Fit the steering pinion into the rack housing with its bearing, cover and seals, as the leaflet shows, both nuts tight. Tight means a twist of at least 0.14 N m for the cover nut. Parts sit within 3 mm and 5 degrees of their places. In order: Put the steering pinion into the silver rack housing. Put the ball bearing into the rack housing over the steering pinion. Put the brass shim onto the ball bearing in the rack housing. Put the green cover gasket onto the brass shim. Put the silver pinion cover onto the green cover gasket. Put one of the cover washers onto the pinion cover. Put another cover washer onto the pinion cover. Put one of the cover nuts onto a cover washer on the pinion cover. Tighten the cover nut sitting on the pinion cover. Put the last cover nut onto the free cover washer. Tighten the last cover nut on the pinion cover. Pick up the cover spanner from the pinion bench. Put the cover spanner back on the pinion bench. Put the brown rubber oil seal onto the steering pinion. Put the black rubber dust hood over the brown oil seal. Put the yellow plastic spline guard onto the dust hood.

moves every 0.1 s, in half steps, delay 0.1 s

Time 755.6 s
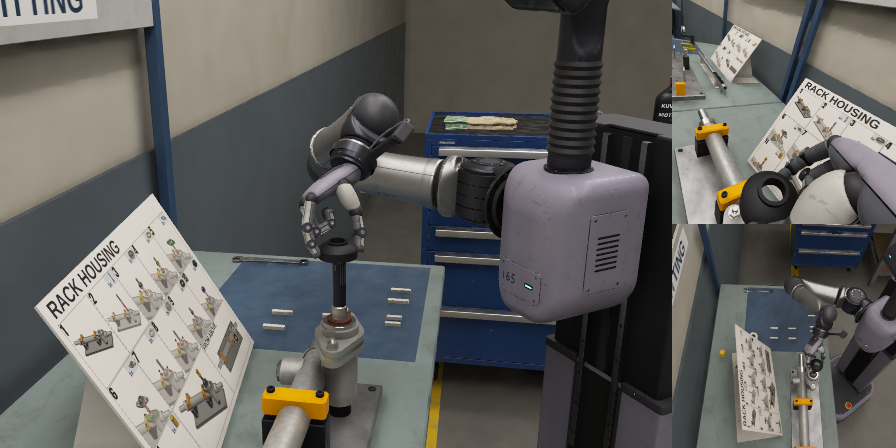C518 R499582465518586452407500464030t514508604i513566605m505537553r491536547e498578563

R502518498
R502518498
R502516498
R500514498
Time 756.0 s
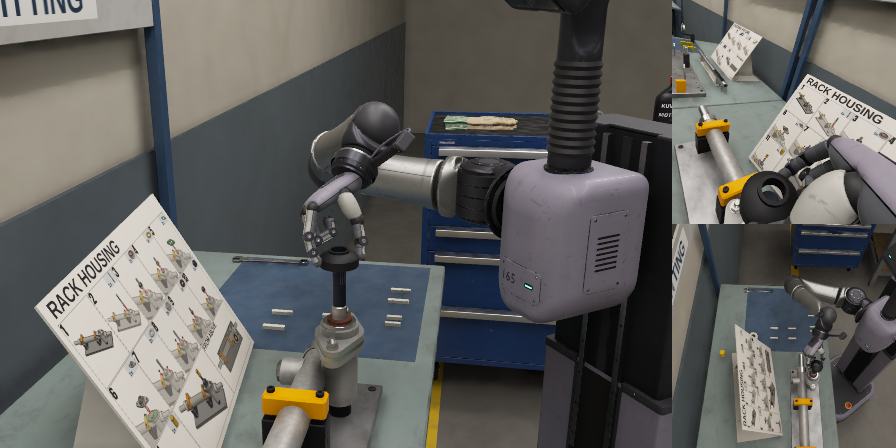C518 R499585465518586452407500464030t514508604i513566605m505537553r491536547e498579564

R500514496
R500516496
R502520496
R502522498
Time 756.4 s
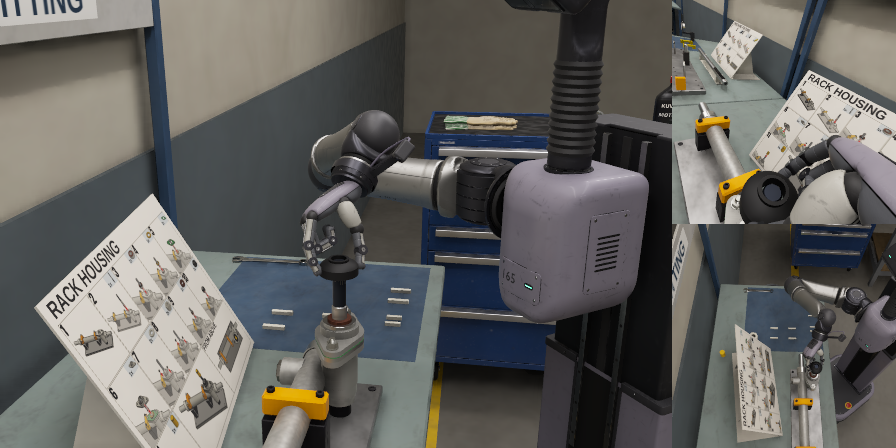C518 R499588465518586452407500464030t514508604i513566605m505537553r491536547e498581564

R502526498t499509500
R504528496
R504530496
R504532496
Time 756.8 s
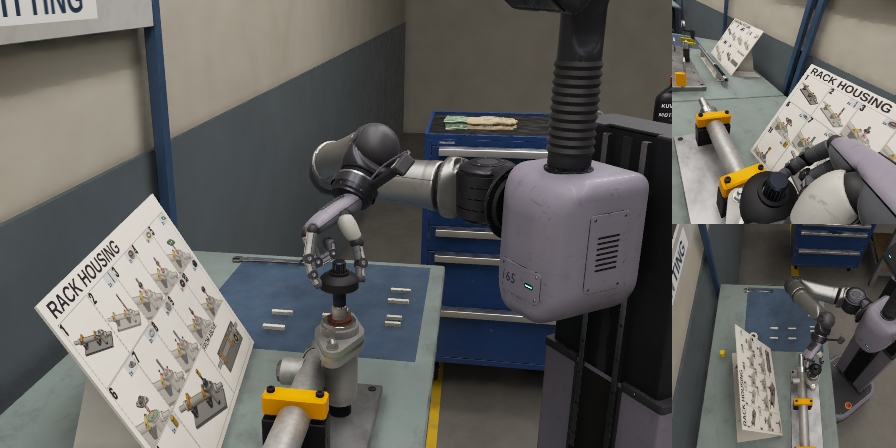C518 R499592465518586452407500464031t513508605i513566605m505537553r491536547e499582565

R504530498
R504526498
R502522498
R502516498
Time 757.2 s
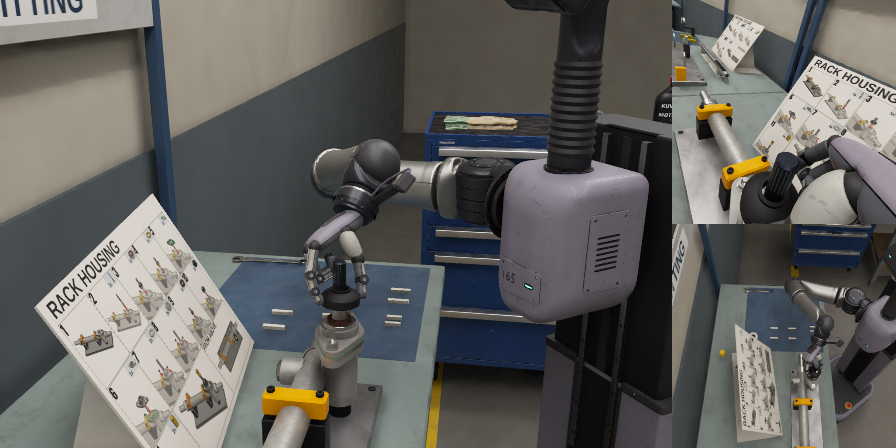C518 R500598464518586452407500464030t512508605i513566605m505537553r491536547e499584566

R502510500
hold
hold
R500500498
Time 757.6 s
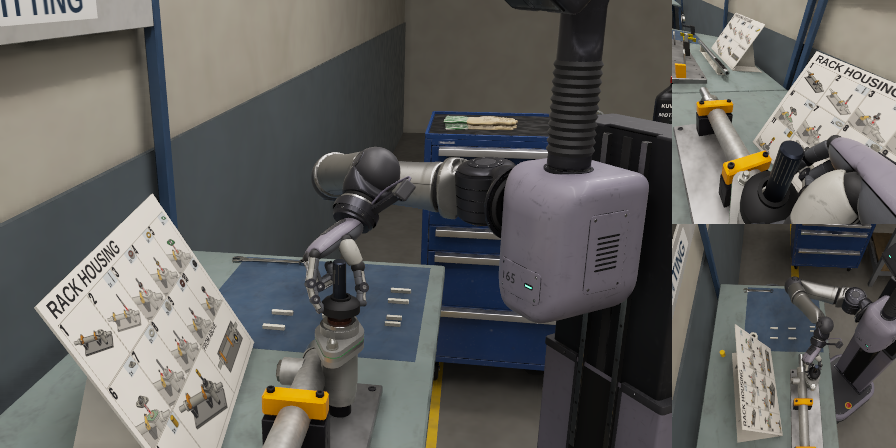C518 R500600465518586452407500464030t512508605i513566605m505537553r491536547e500585567

hold
Rt502510499
hold
R498500500
hold
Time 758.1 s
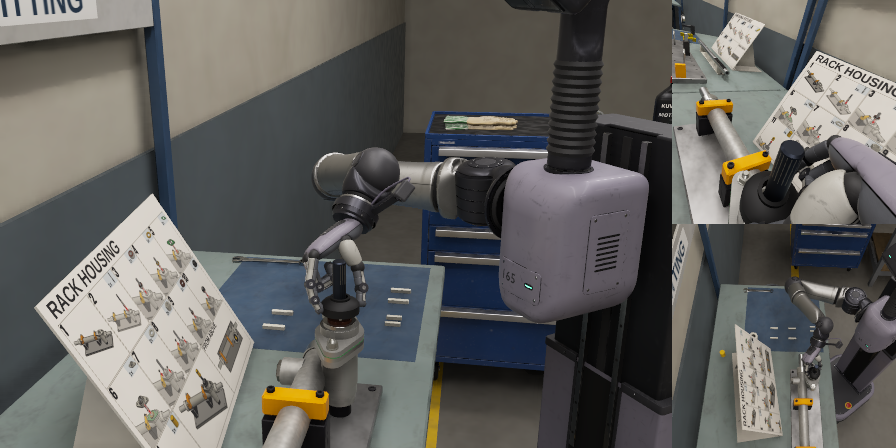C518 R499601465518586452407500464030t513509605i513566605m505537553r491536547e500585567

R498502500
R500504498
R502504498
R502504498
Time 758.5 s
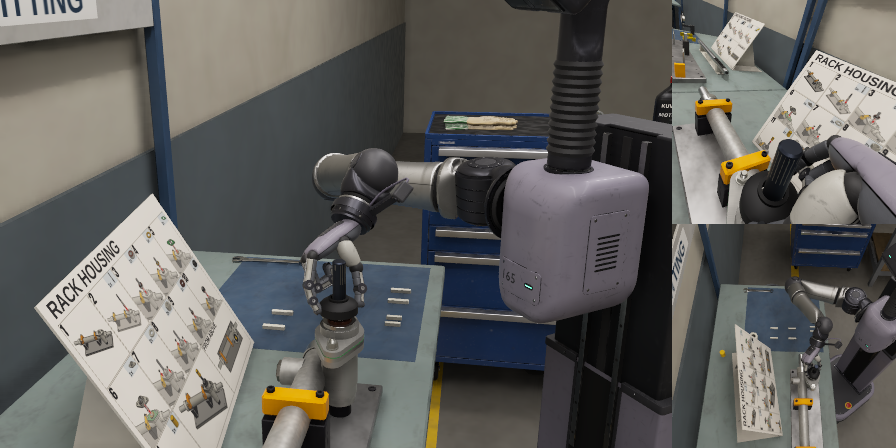C518 R499601465518586452407500464030t513509604i513566605m505537553r491536547e500586568

R502506498
R502506498
R502506498t499509500
R500508498
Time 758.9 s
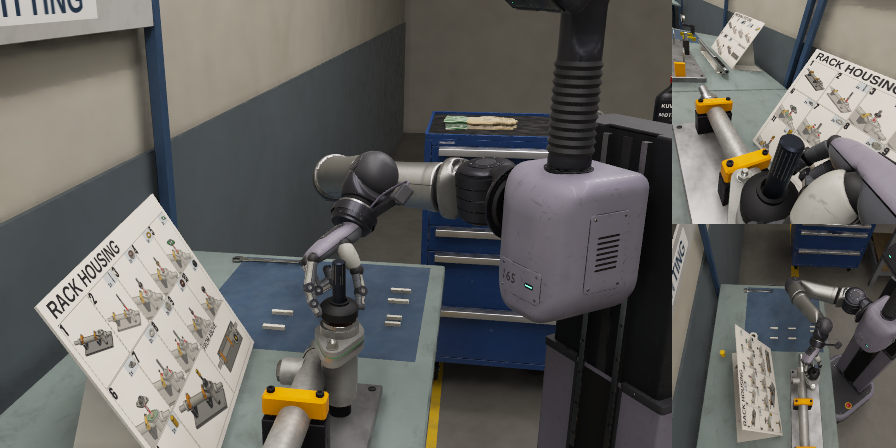C518 R499602465518586452407500464030t514509604i513566605m505537553r491536547e500586568

R500510498
R500510500
R500510500
R500508500e502510500
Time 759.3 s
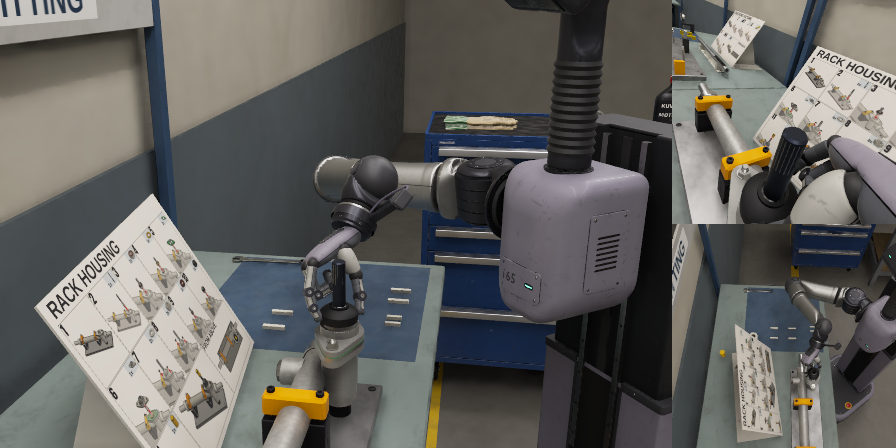C518 R499604465518586452407500464030t513508605i513566605m505537553r491536547e500587568

R500508498t500509499i500491499
R500506498
R502506498i501491499
R502506498t500509499i501492499
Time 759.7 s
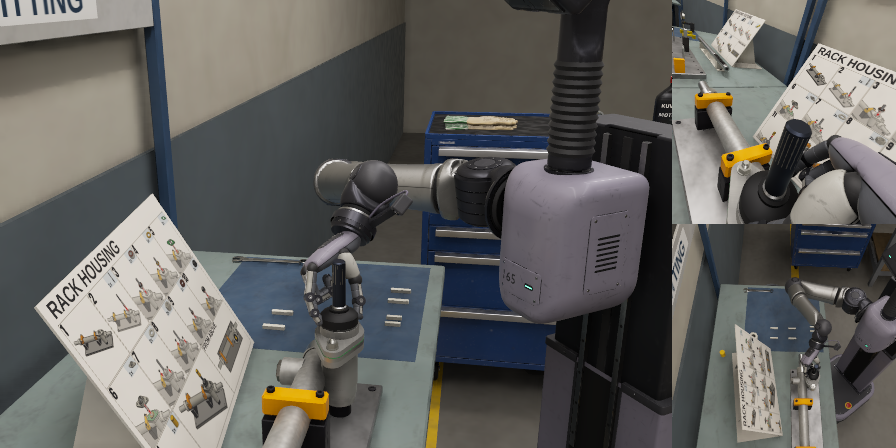C518 R499605465518586452407500464027t513510605i512563605m505537553r491536547e500588568

Rt500508499i501493499m500500501
Rt500507500i500493499r500499501
Rt500506500i500494499m500500502r500499502
Rt500505500m500500502
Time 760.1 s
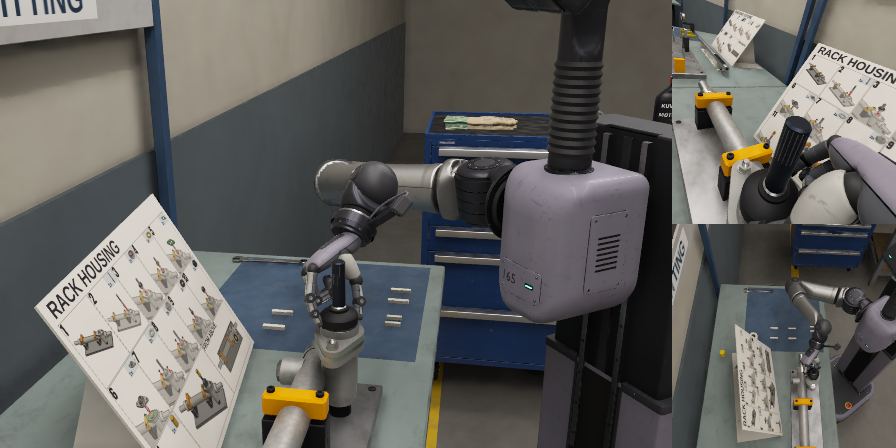C518 R499606465518586451407499464027t513511604i513564605m505537554r491536547e500588568

Rt500506500i501493499r500499502
Rt500507500i501492499
Rt500508500i501491499
Rt499509499m500500499r500501499
